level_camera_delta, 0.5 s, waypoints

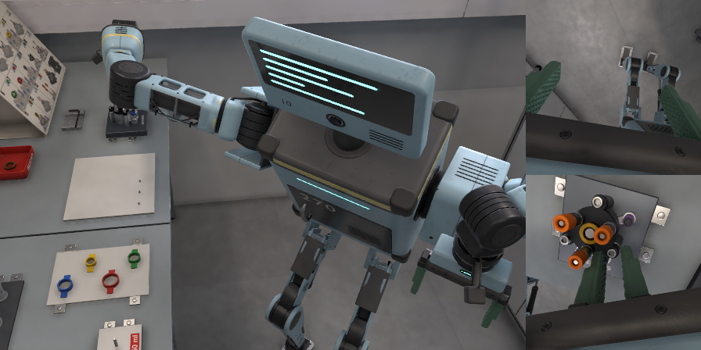R -401 866 1325, -8 98 -18, -59 10 80, 18. L 339 707 484, 0 100 0, -85 0 53, 110. Base. Camera 951, 2 66 75, 100 -3 0

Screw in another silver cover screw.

R496500502508390521496 L500500500 B500500500
